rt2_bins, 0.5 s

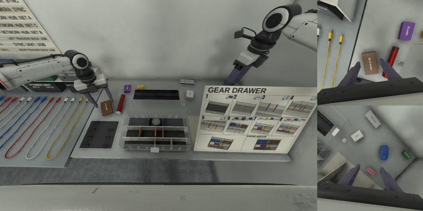R 553 -356 169, 7 0 -100, 54 -84 4, 78. L 533 314 44, 0 0 -100, 42 -91 0, 76. Base. Head 0 52. Camera 144 0 513, 62 0 -79, 0 -100 0

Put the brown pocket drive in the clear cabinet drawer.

0 128 128 128 128 128 128 100 141 133 109 128 129 128 116 128 128 128 128 128
